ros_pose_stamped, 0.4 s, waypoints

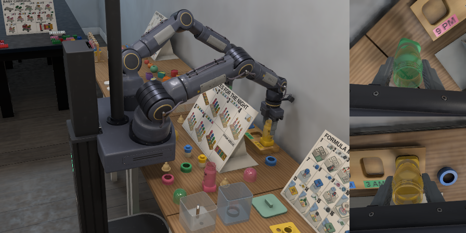R 641 -85 105, 0 0 -100, 2 -100 0, 48. L 621 274 133, -1 0 -100, -70 -71 0, 47. Base. Camera -307 -1322 954, 32 82 -47, 93 -35 3
right_pose: {position: {x: 0.6413, y: -0.0855, z: 0.1053}, orientation: {x: -1.000, y: -0.011, z: 0.000, w: 0.000}}
right_gripper: {position: 0.0484}
left_pose: {position: {x: 0.6207, y: 0.2742, z: 0.1328}, orientation: {x: 0.926, y: -0.378, z: -0.002, w: 0.001}}
left_gripper: {position: 0.0471}
base: {forward: 0.0000, left: 0.0000, turn_left: 0.000}

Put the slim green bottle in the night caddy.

right_pose: {position: {x: 0.6404, y: -0.0852, z: 0.0854}, orientation: {x: -1.000, y: -0.010, z: 0.000, w: -0.002}}
right_gripper: {position: 0.0624}
left_pose: {position: {x: 0.6208, y: 0.2742, z: 0.1329}, orientation: {x: 0.925, y: -0.381, z: -0.002, w: -0.001}}
left_gripper: {position: 0.0393}
base: {forward: 0.0006, left: -0.0002, turn_left: 0.001}
